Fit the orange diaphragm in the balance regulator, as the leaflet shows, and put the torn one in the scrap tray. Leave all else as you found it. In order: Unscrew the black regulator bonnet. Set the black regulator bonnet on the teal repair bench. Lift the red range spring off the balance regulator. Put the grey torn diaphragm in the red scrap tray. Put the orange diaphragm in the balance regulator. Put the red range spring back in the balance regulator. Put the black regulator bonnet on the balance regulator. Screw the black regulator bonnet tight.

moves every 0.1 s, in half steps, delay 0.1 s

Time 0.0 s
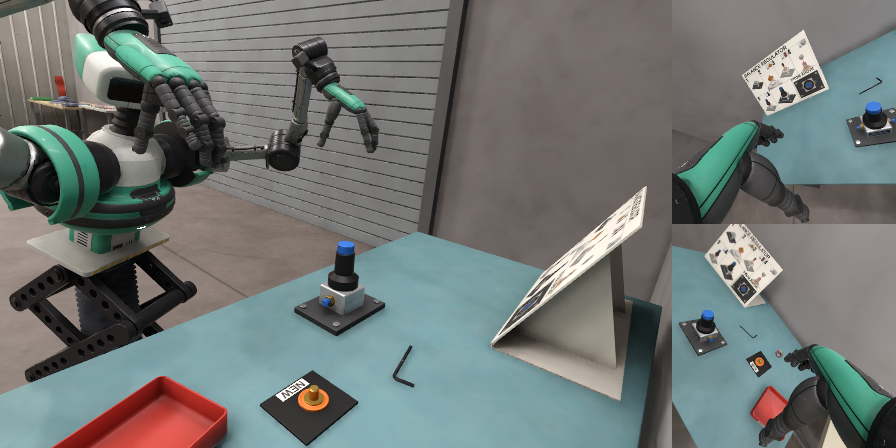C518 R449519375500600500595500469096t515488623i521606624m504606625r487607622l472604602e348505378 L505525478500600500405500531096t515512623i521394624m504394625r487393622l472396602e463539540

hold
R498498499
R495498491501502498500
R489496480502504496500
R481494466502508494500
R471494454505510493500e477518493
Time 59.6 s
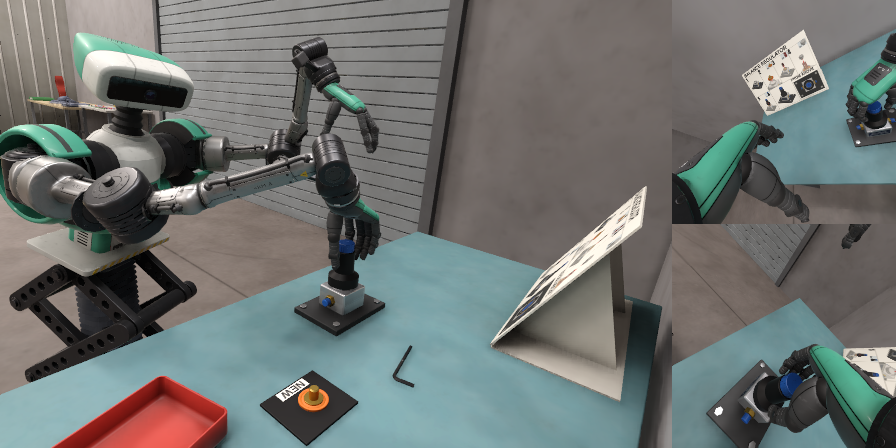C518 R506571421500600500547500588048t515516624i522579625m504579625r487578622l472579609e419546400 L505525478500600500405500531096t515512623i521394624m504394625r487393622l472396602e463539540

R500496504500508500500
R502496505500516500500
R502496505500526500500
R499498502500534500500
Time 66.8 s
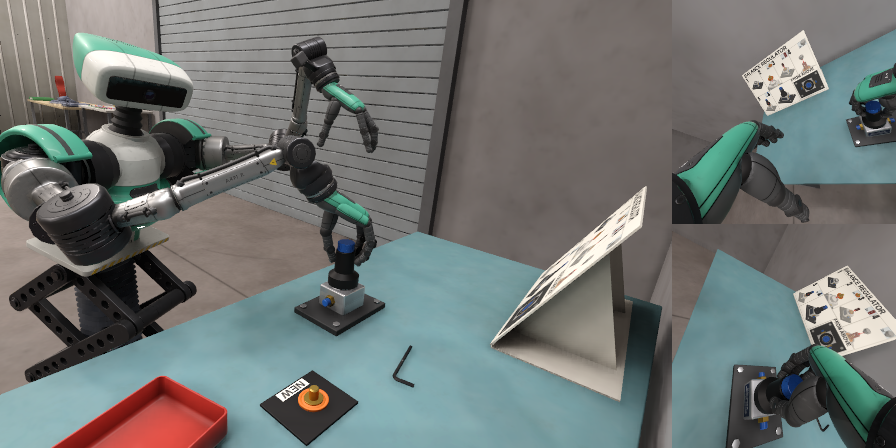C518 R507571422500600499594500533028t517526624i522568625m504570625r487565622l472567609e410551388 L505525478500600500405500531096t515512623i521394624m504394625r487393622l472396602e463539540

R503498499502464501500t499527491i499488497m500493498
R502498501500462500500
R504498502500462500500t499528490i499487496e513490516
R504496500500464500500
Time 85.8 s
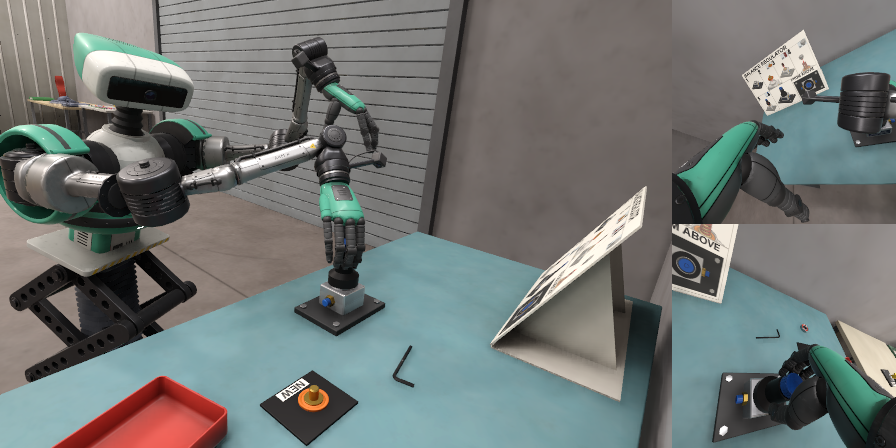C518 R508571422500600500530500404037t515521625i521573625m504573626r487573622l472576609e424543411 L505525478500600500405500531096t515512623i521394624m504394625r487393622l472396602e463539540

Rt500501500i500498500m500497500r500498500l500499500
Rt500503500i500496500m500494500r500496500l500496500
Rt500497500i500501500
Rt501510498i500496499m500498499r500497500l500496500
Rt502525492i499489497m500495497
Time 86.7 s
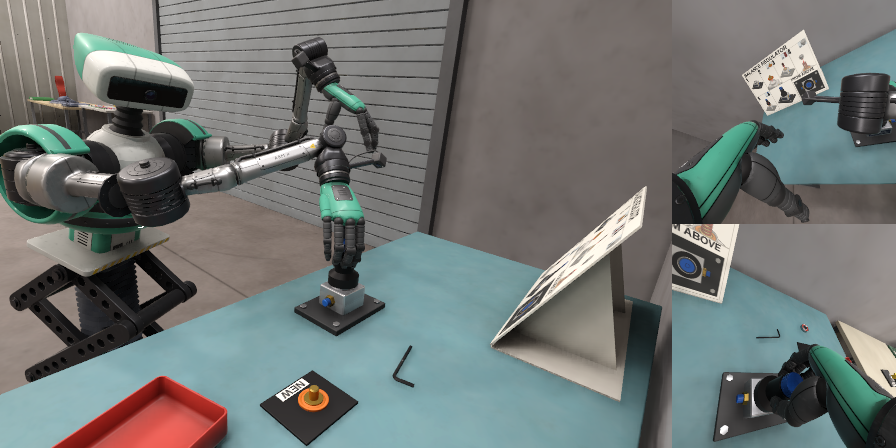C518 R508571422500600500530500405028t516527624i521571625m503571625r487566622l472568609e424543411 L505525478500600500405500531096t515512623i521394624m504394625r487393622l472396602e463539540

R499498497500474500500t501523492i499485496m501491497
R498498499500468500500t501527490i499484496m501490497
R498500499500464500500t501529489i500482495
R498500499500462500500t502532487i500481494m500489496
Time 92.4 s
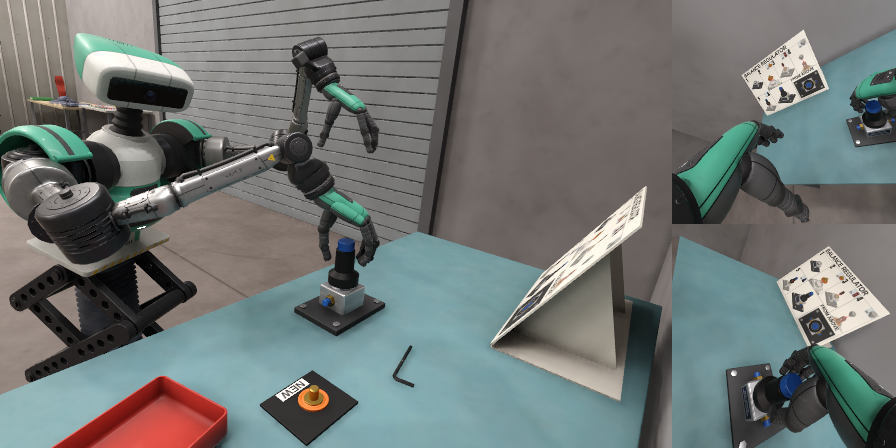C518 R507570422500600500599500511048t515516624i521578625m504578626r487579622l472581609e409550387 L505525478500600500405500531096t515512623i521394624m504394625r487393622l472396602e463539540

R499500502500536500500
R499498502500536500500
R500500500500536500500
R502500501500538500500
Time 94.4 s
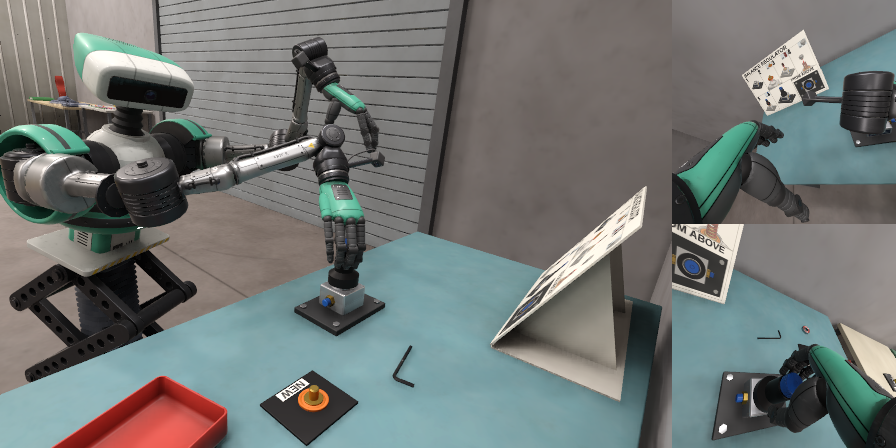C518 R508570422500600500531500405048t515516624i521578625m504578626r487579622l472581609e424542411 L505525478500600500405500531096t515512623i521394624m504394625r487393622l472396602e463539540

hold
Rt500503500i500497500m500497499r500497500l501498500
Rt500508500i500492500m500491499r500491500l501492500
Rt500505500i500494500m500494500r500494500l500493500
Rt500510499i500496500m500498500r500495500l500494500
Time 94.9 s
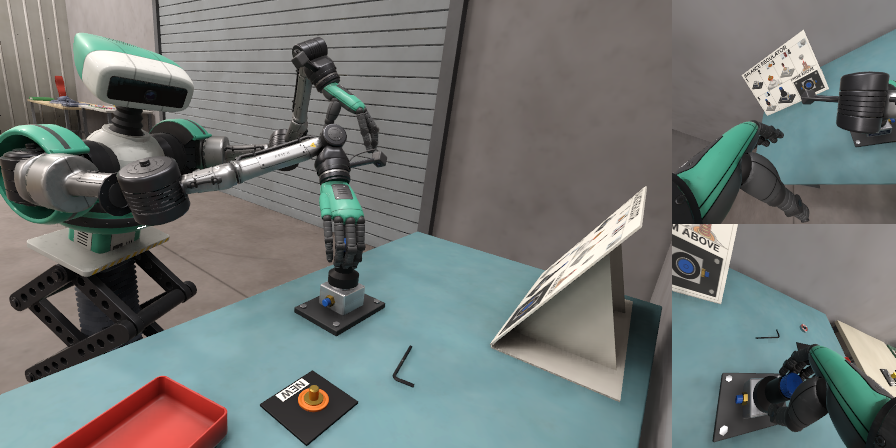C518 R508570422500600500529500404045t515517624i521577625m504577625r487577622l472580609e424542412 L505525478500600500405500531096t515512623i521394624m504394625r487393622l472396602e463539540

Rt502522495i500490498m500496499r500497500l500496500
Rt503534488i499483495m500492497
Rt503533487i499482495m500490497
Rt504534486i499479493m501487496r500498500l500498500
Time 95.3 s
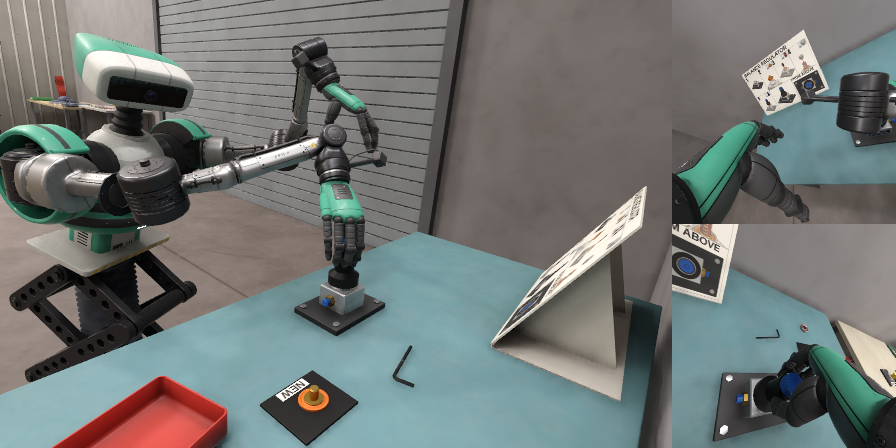C518 R508570422500600500529500404029t515527623i521571625m504572625r487569622l472571609e424542412 L505525478500600500405500531096t515512623i521394624m504394625r487393622l472396602e463539540

R499500497500498500500r500496500l500496500
R499500497500492500500t504533486
R499500497500484500500i499479494
R499500497500474500500m501488497e488498471
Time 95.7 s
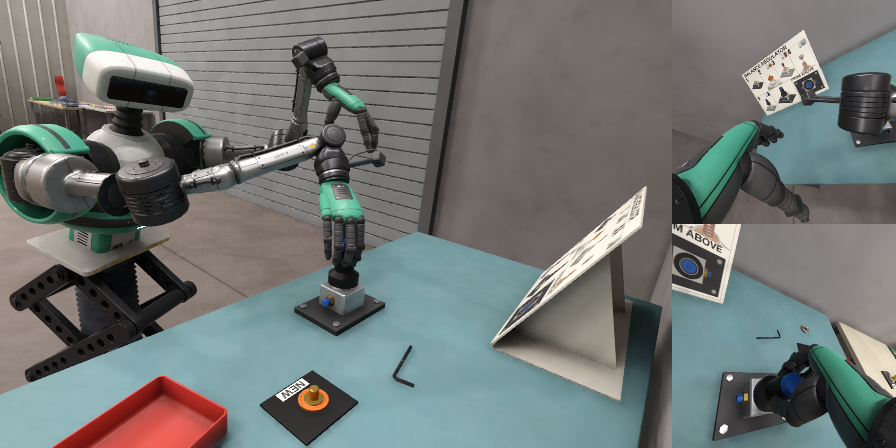C518 R508570422500600500532500405028t516528623i521570625m504571625r487566622l472568609e424543411 L505525478500600500405500531096t515512623i521394624m504394625r487393622l472396602e463539540

R499500497500468500500
R501500498500464500500
R501500498500462500500t501530488i499482495m501489497
R501500498500462500500t501527490i499483495m501490497
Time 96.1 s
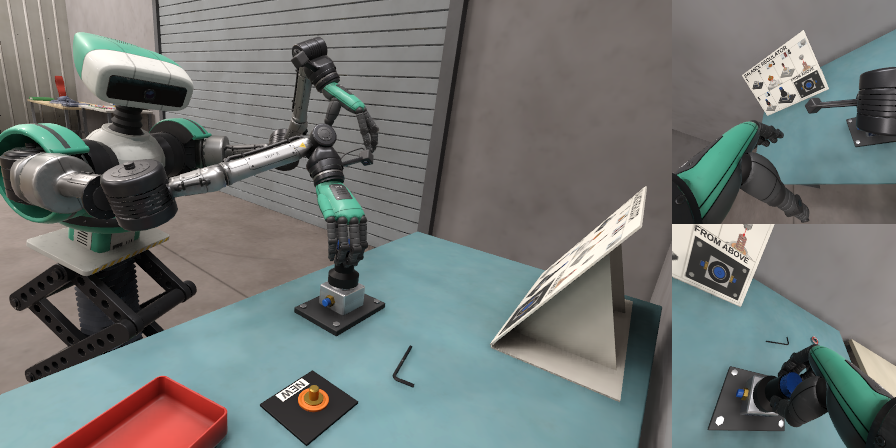C518 R508570422500600500552500414028t517528624i521570625m504571625r487565622l472567609e421543404 L505525478500600500405500531096t515512623i521394624m504394625r487393622l472396602e463539540

R501500498500462500500t500525491i499485496m501491497
R501500498500462500500t500523492i499486496
R501500498502462501500t500522493i500487497m500492498
R500500500502462501500t500521494
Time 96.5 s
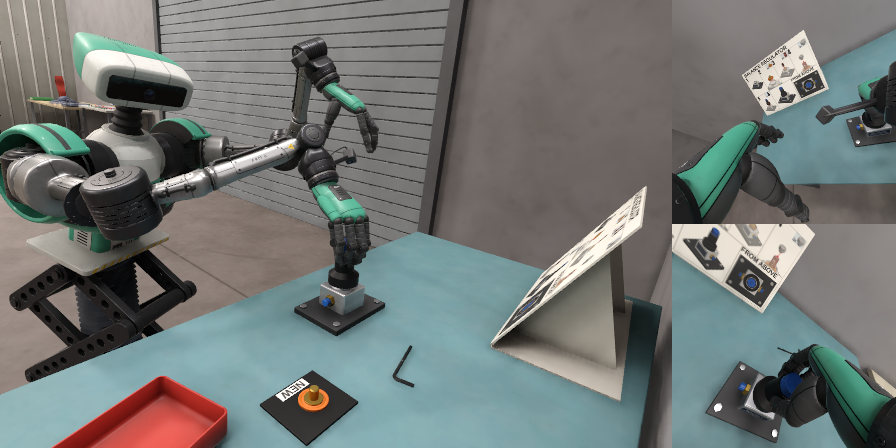C518 R507570422500600499573500432028t516527624i521570625m504571625r487565622l472567609e417545398 L505525478500600500405500531096t515512623i521394624m504394625r487393622l472396602e463539540

R500500500500462500500t500521493
R500500500501462498500e479502472
R500500500501464498500t500523492
R501500498500464500500t501527491i499485496m501491497
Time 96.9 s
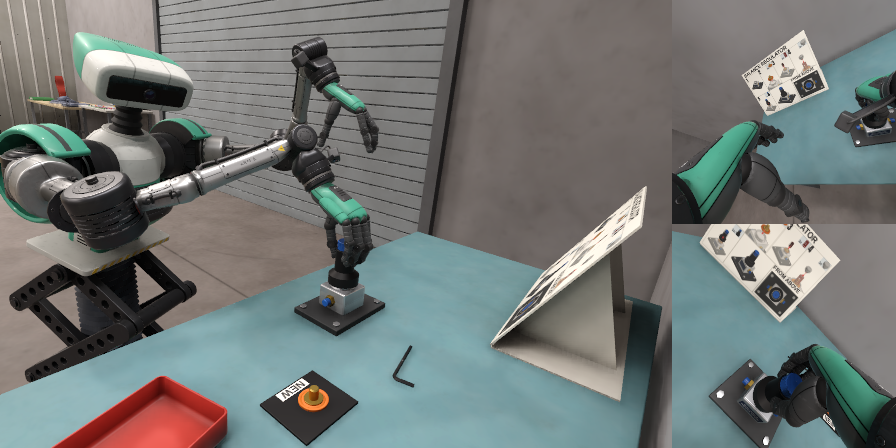C518 R507570422500600500589500455029t516526624i522569625m503571625r487565622l472567609e414546392 L505525478500600500405500531096t515512623i521394624m504394625r487393622l472396602e463539540

R500500500500462500500t501529489i499484495
R500500500500462500500
R499500497500464500500
R499500497502464501500
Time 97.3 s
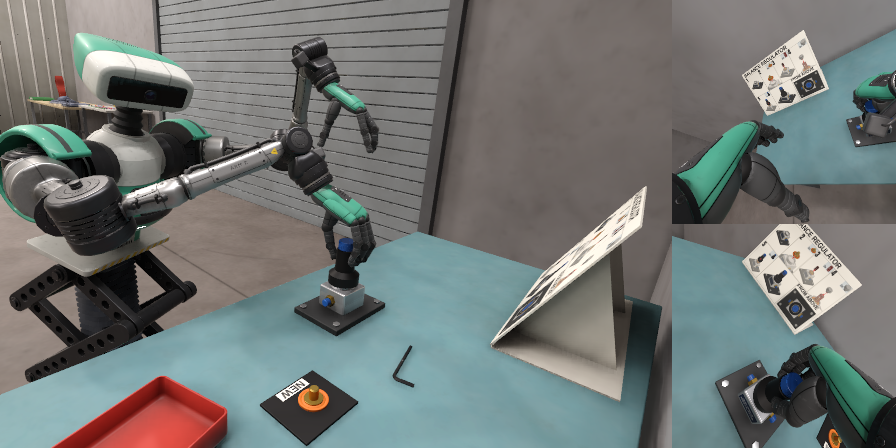C518 R507570422500600499598500481028t515527623i522569625m503571626r487565622l472567609e411548389 L505525478500600500405500531096t515512623i521394624m504394625r487393622l472396602e463539540

R501500498503464499500
R500500500501464498500t503527490m501489496
R500502500500462500500
R500502500500462500500
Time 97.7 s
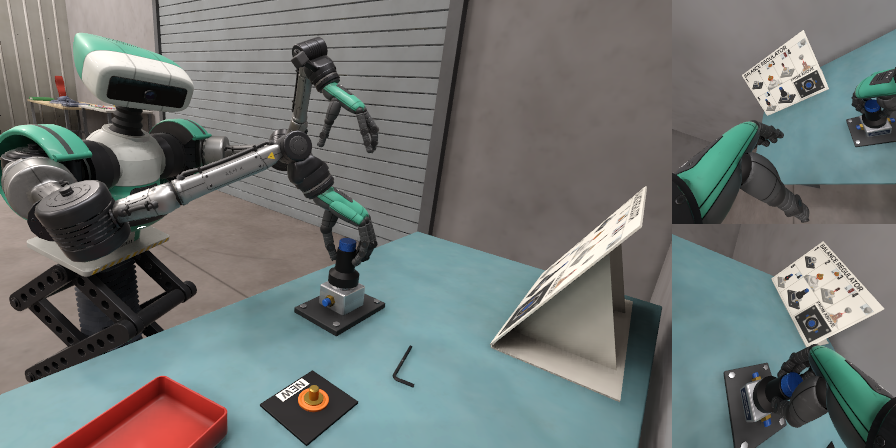C518 R507570422500600500600500509028t514528623i522570625m504571626r487565622l472567609e409549387 L505525478500600500405500531096t515512623i521394624m504394625r487393622l472396602e463539540

R500500500500464500500t503526491i498485496m501490497
R500500500500464500500
R500500500500464500500
R500500500500464500500
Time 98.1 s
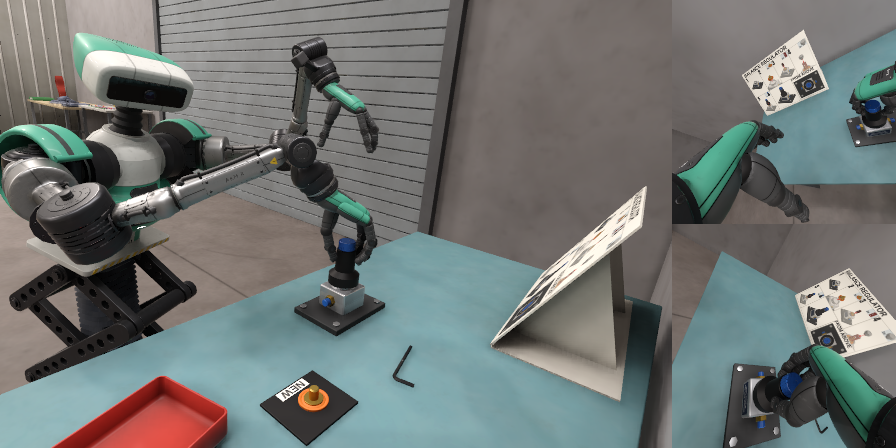C518 R507570421500600500595500533028t515527624i522570625m504571625r487565622l472567609e410550388 L505525478500600500405500531096t515512623i521394624m504394625r487393622l472396602e463539540

R500500500500464500500
R500498500500464500500e510494513
R500498500500464500500t501525492
R500498500502462501500
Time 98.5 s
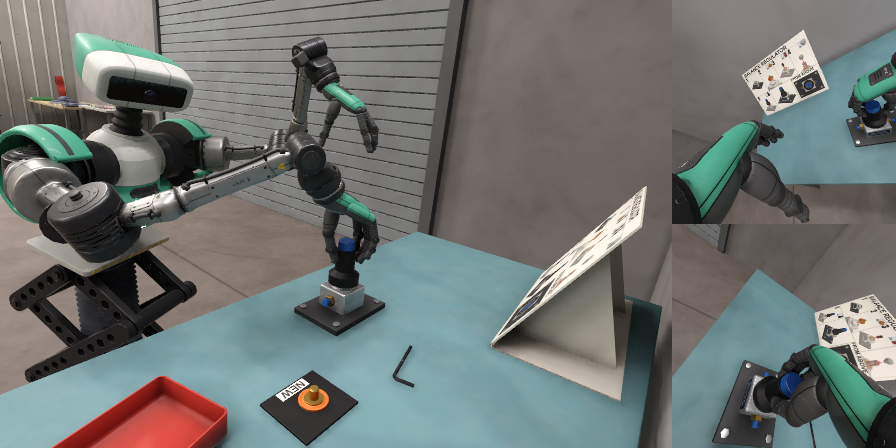C518 R507570421500600499580500560028t516527624i521570625m504571625r487565622l472567609e412550390 L505525478500600500405500531096t515512623i521394624m504394625r487393622l472396602e463539540

R500498500500462500500
R500496500501464498500
R500496500500466500500
R500496500500472500500t502523492i499486496m501491497
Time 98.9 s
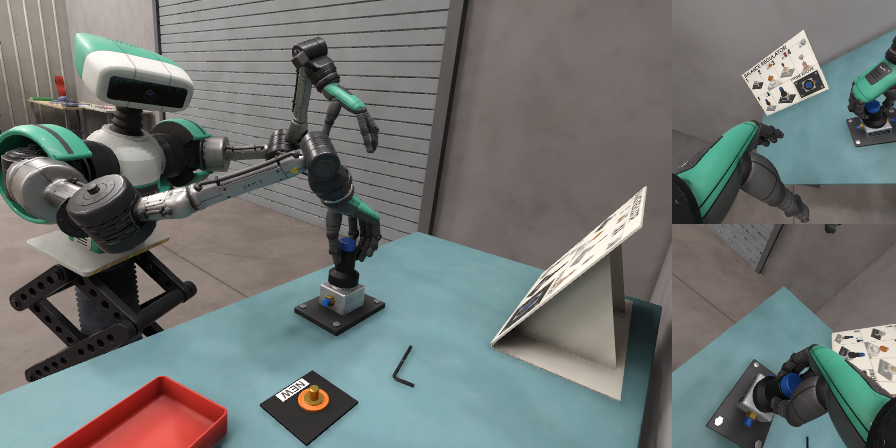C518 R507570421500600500563500578028t515527624i521570625m504571625r487565622l472567609e416548395 L505525478500600500405500531096t515512623i521394624m504394625r487393622l472396602e463539540

R500496500500480500500
R498498499500488500500
Rt502525492i499485496m500490497
Rt503526491i499484496
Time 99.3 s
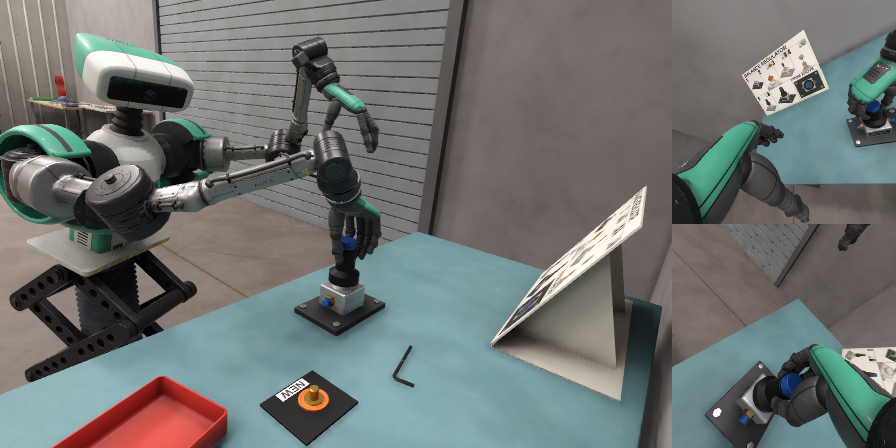C518 R507569421500600500547500589029t515527624i521570625m504571626r487565622l472567609e419545401 L505525478500600500405500531096t515512623i521394624m504394625r487393622l472396602e463539540

Rm501490496
hold
R500496500t502525491
R500494500
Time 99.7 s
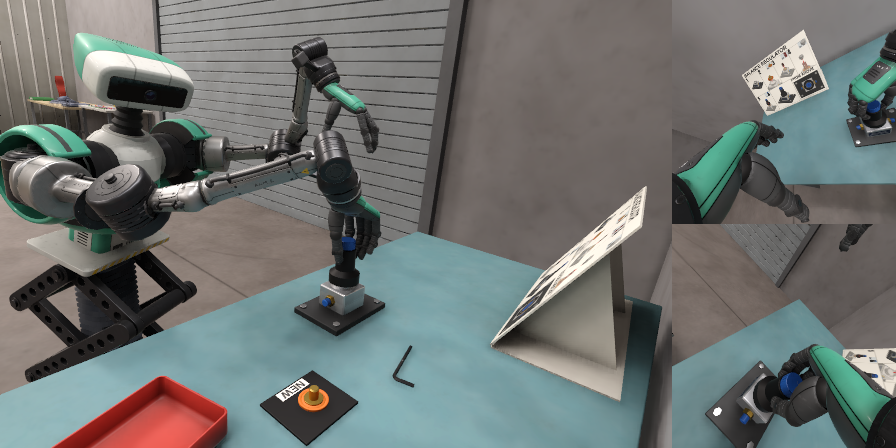C518 R507569421500600500546500589028t515527624i521570626m504571625r487565622l472567609e419545401 L505525478500600500405500531096t515512623i521394624m504394625r487393622l472396602e463539540

R499490502
R499488502
R499484502
R500482500
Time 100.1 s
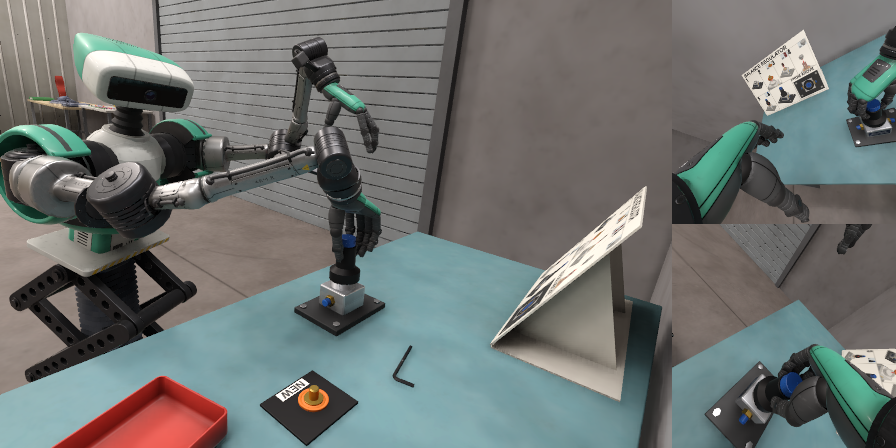C518 R507568421500600500546500589028t515527624i521570626m504571625r487565622l472567609e420544401 L505525478500600500405500531096t515512623i521394624m504394625r487393622l472396602e463539540

R500480500
R500480500t502526491i499484495
R498480499
R498482499
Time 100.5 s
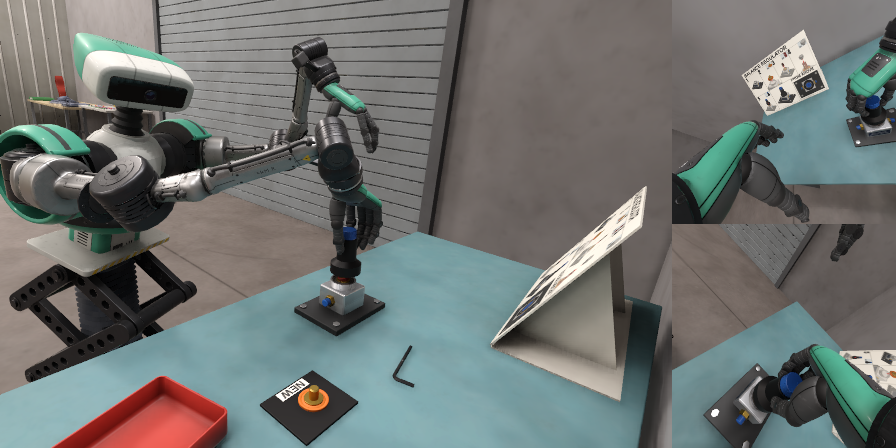C518 R507564421500600500546500589028t515527624i521570626m504571625r487565622l472567609e420541402 L505525478500600500405500531096t515512623i521394624m504394625r487393622l472396602e463539540

R499480502
R499480502t502527490i499483495m500489497
R500480500
R498482499
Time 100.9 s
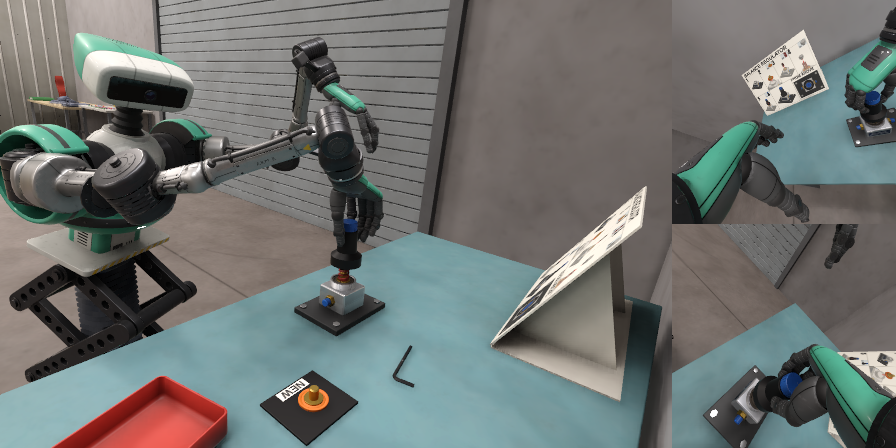C518 R507560421500600500547500588028t515527624i521570625m504571625r487565622l472567609e421539404 L505525478500600500405500531096t515512623i521394624m504394625r487393622l472396602e463539540

R497480501
R500480500
R500480500
R499480502
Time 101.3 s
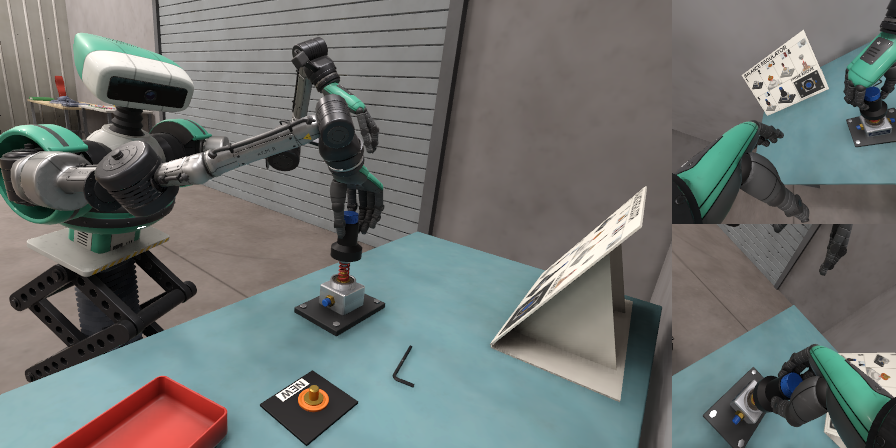C518 R507556421500600500546500589028t515527624i521570625m503571625r487565622l472567609e421536406 L505525478500600500405500531096t515512623i521394624m504394625r487393622l472396602e463539540

R499482502
R498482499t502526491i500484496
R498484499
R499486502
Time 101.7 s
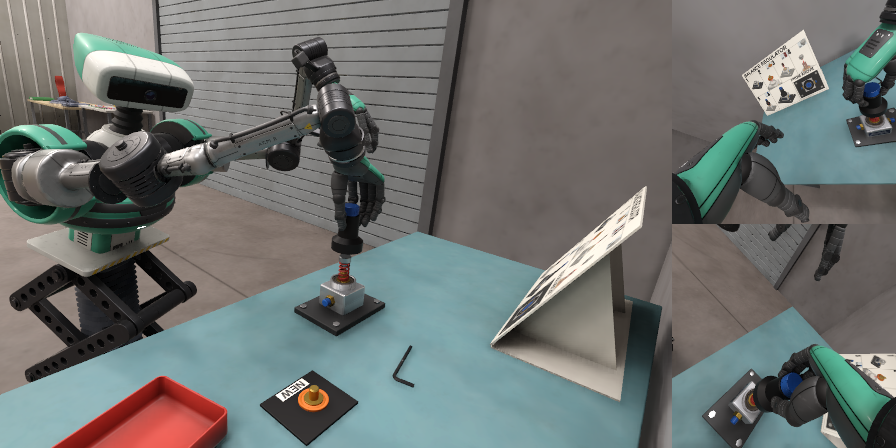C518 R507552421500600500547500589028t515527624i521570625m503571625r487565622l472567609e422533408 L505525478500600500405500531096t515512623i521394624m504394625r487393622l472396602e463539540

R500490500t502524492m501490497
R500492500
Rt502523492i498485496
hold
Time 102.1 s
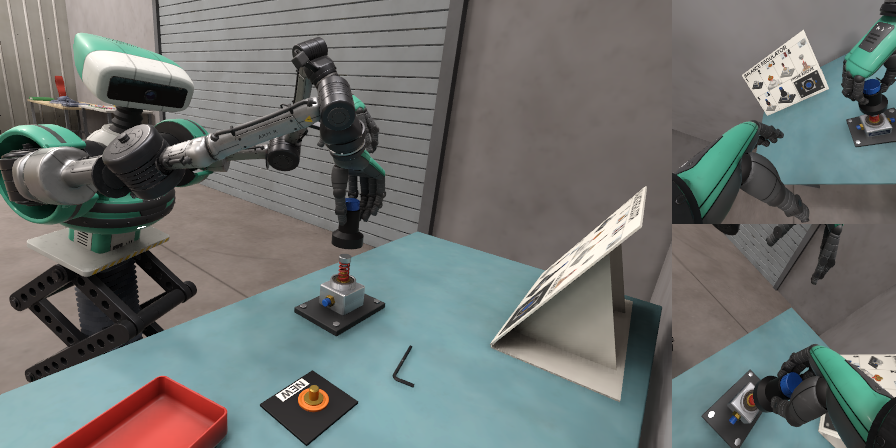C518 R507550421500600500547500589028t515527624i522570625m503571625r487565622l472567609e422530410 L505525478500600500405500531096t515512623i521394624m504394625r487393622l472396602e463539540

R498498499
hold
hold
R495498496500502500500
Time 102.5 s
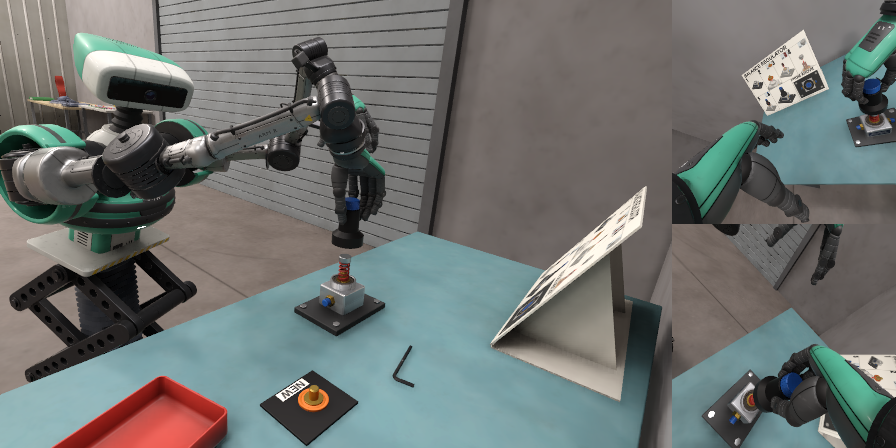C518 R507550421500600500547500589028t515527624i521570625m503571625r487565622l472567609e422530410 L505525478500600500405500531096t515512623i521394624m504394625r487393622l472396602e463539540

R487498490500506500500
R477498482500508500500
R471500477500510500500e469526438
R464498472500512500500
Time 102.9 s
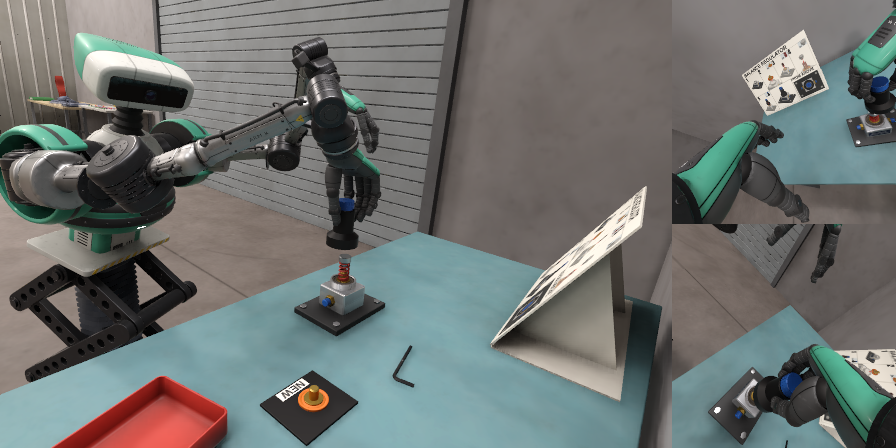C518 R504550418500600500550500586028t515527624i521570625m503571625r487565622l472567609e420534403 L505525478500600500405500531096t515512623i521394624m504394625r487393622l472396602e463539540

R459498468500514500500
R458500465502516501500
R459504464502516501500
R460506466502518501500
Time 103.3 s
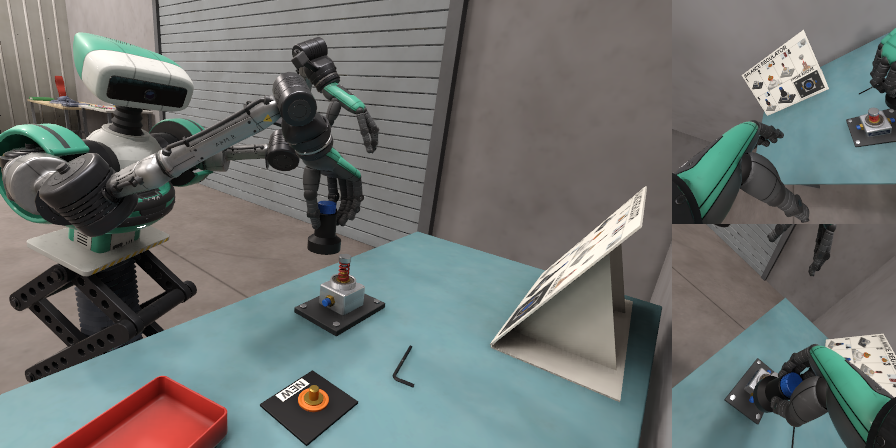C518 R496550412500600500558500581028t515527624i521570625m503571625r487565622l472567609e411540389 L505525478500600500405500531096t515512623i521394624m504394625r487393622l472396602e463539540

R461508469500520500500
R463510470500524500500
R463512470500526500500
R465514470500526500500
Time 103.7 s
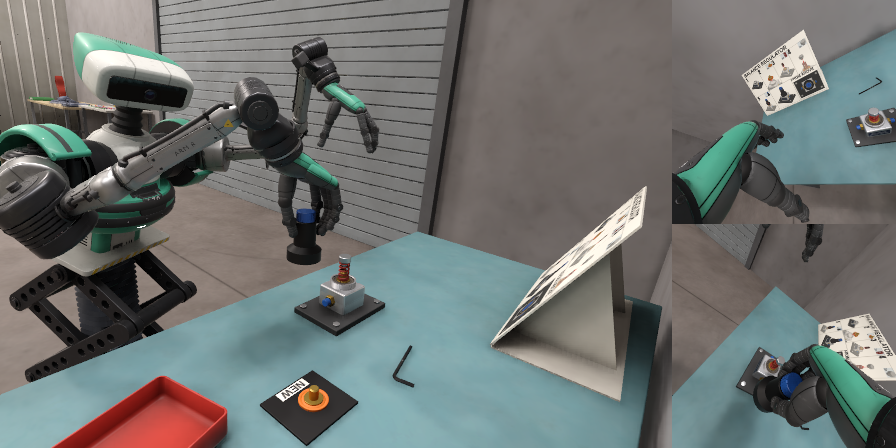C518 R487552404500600500572500569028t515527624i521570625m503571625r487565622l472567609e401545380 L505525478500600500405500531096t515512623i521394624m504394625r487393622l472396602e463539540

R466516471501526503500 Lt500498501i500502501m500503500r500503500l500502501
R466518473501526503500e449506471 L499502493500502500500t500492501i500508501m500508500r500509500l500506503
R466518473500526500500 L500508485500504500500t500489501i500511501m500512500r500512500l500508504e500496500
R465518470500526500500 L500514474500506500500t500488500i500513500m500512500r500512500e500490506
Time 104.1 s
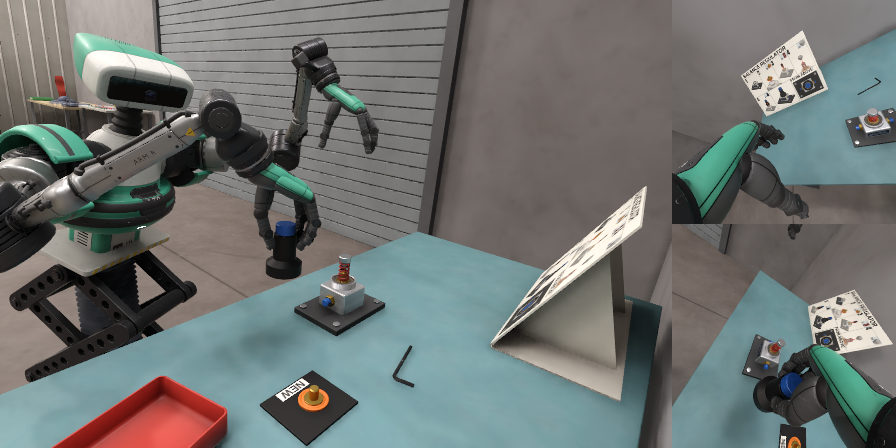C518 R479556398500600500585500553028t515527624i521570625m503571625r487565622l472567609e390548372 L505526477500600500405500532092t515507624i521400626m504399625r488399622l472400604e463539540

R465516470500526500500 L500516468500508500500t500488500i500511500m500512500r500512500l500505502e498490504
R466518471500526500500 L500524459500510500500t500488500i500512500m500512500r500512500l501507503e500496496
R468518474500526500500 L501528451498512499500t500487500i500512500m500512500r500512500l501511503e500506485
R471526475500526500500 L502530449498512499500t500494500i500502500m500501500r500505500l500510502e500510478
